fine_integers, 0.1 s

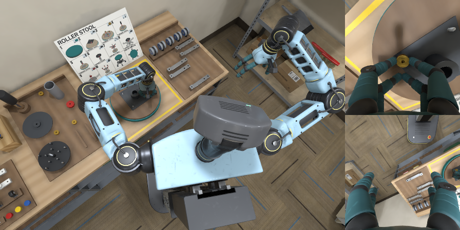R 376 -304 1192, 0 0 -100, 0 100 0, 112, tips 19 -66 131, 19 66 131, -19 66 131, -19 -66 131. L 494 138 848, 0 0 -100, 7 100 0, 20, tips 19 19 131, 19 -18 131, -19 -7 127, -19 6 127. Base. Camera -24 165 1861, 33 -14 -93, -16 -98 9
37629,-30385,119165,3,-31396,-24,11170,1859,-6584,13116,1857,6569,13122,-1857,6569,13122,-1857,-6569,13122,49377,13811,84815,1067,31378,32,2025,1851,1889,13080,1857,-1756,13072,-1857,-729,12740,-1857,600,12744,0,0,0

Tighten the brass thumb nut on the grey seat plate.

37625,-30388,119167,3,-31406,-14,11170,1859,-6583,13117,1857,6567,13123,-1857,6567,13123,-1857,-6567,13123,49232,13318,84859,6099,30807,34,542,1852,798,12683,1857,-164,12475,-1857,-326,12560,-1857,232,12569,18,7,-4
